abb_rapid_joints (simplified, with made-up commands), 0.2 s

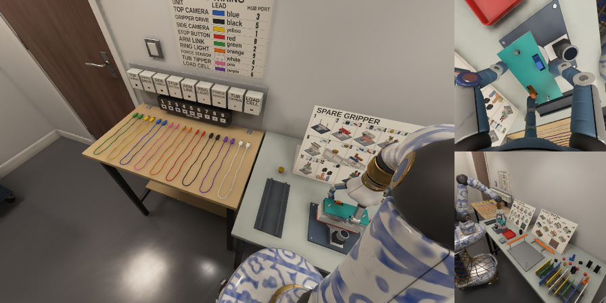R joints -23 11 -44 123 8 49 -144, 395 -107 906, -1 -2 -100, -47 88 -2, 79, tips 0 -50 147, 38 21 147, -42 27 147. Torso joints 455. Base. Camera 14 177 1477, 63 22 -75, 33 -94 0
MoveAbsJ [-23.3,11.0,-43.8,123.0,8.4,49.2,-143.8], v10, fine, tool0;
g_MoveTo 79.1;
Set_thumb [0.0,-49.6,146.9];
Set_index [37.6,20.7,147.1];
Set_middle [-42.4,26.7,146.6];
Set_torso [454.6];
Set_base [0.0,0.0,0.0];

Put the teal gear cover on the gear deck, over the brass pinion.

MoveAbsJ [-22.9,11.6,-43.6,123.3,9.0,48.6,-144.3], v20, fine, tool0;
g_MoveTo 64.5;
Set_thumb [0.0,-50.5,146.9];
Set_index [34.5,19.8,147.0];
Set_middle [-43.4,25.7,146.6];
Set_base [0.0,0.1,0.0];
